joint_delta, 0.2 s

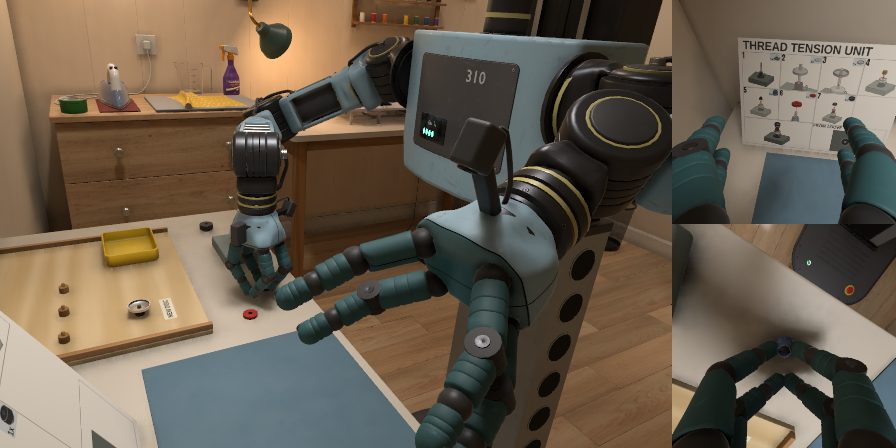R joints 54 43 -72 119 -116 95 130, 378 -122 23, 0 0 -100, -50 86 0, 9, tips 19 -12 131, 19 14 130, -19 6 129, -19 -7 129. L joints 88 104 -88 143 -143 51 -25, 479 361 250, 88 9 -47, 11 -99 0, 112, tips 19 66 131, 19 -66 131, -19 -66 131, -19 66 131. Torso joints 625. Base. Camera 603 543 428, -44 -81 -38, -89 46 6

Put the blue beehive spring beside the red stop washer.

R497501498498496496498491t500506498i500491496m500496498r500504498 B500500500
